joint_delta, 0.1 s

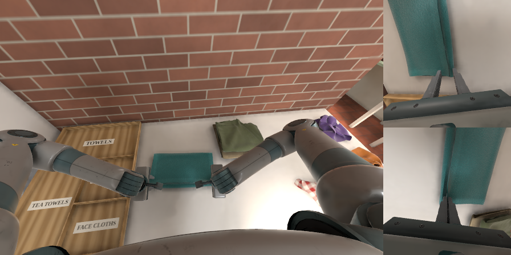R joints 59 33 -117 136 24 -91 29, 355 -144 840, 30 -3 -95, 95 -9 30, 3. L joints 68 37 -125 135 23 -78 21, 380 171 841, 30 -3 -95, -95 9 -30, 36. Torso joints 850. Base. Head -7 51. Camera 131 -9 1569, 63 -7 -78, -11 -99 0

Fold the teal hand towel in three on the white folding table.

R519510524510582525483533 L528502510507587520478500 B500500500
